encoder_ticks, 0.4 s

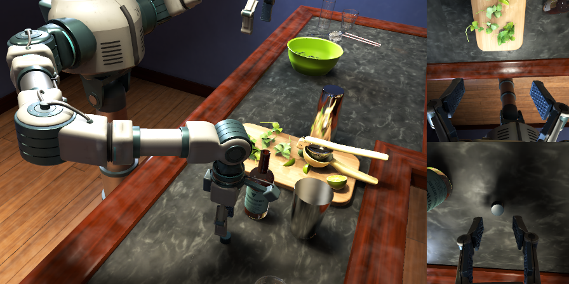R joints 93 40 -98 82 -87 83 -151, 565 -240 66, 1 1 -100, 23 -97 0, 46. L joints 119 26 -81 87 -64 112 -112, 442 98 375, 0 0 -100, 0 -100 0, 96. Torso joints 479. Camera 797 -735 700, -38 70 -61, 86 51 5
3110,2502,928,2986,1057,2995,331,46,3399,2344,1127,3034,1318,3318,771,96,479

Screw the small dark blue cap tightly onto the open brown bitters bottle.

3065,2486,917,2960,1030,2953,326,40,3399,2345,1127,3035,1319,3318,772,96,479
